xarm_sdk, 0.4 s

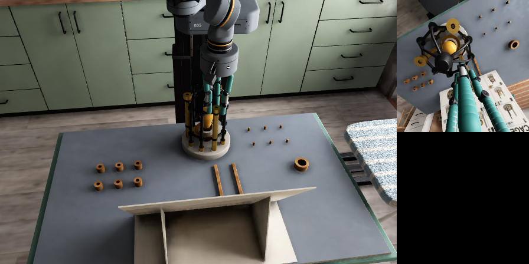R 495 21 218, 0 0 -100, -40 92 0, 31. Base. Camera 1279 -61 863, -72 3 -69, 3 100 1
arm.set_servo_cartesian([494.6, 21.3, 217.6, -179.8, 0.2, -156.3])
arm.set_gripper_position(205)
base.move(0.0, 0.0, 0.0)

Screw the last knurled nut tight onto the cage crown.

arm.set_servo_cartesian([494.0, 21.5, 261.6, -179.8, 0.2, -156.3])
base.move(0.0, -0.1, 0.0)
